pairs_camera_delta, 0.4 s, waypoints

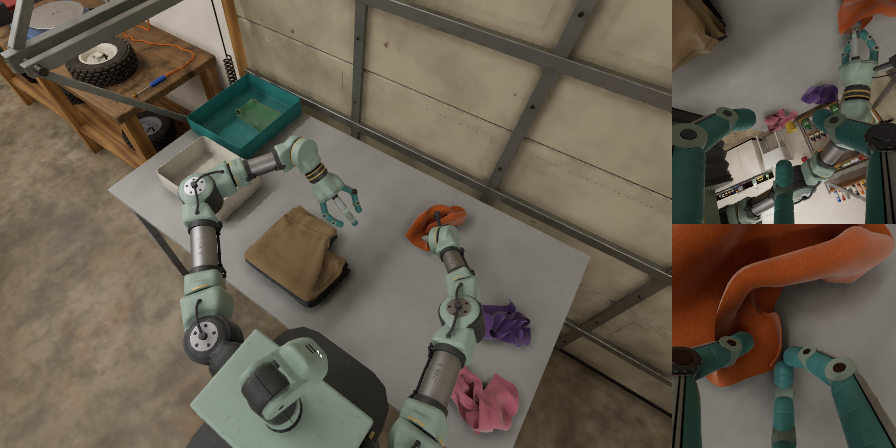R 368 71 1300, 26 11 96, 91 29 -28, 22, tips 0 -39 147, 8 4 147, -7 4 147. L 41 -19 1095, 58 74 35, 59 -68 45, 59, tips 0 38 147, 32 -18 147, -33 -19 147. Base. Camera 1959, 0 -56 -83

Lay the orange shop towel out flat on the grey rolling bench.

R: position x=+0 y=+2 z=+1 grip=-1 thumb thumb_x=+0 thumb_y=+0 thumb_z=+0 index index_x=+0 index_y=+0 index_z=+0 middle middle_x=+0 middle_y=+0 middle_z=+0 | L: grip=-1 thumb thumb_x=+0 thumb_y=+0 thumb_z=+0 index index_x=+0 index_y=+0 index_z=+0 middle middle_x=+0 middle_y=+0 middle_z=+0 | base forward=+0 left=+0 turn_left=+0.0
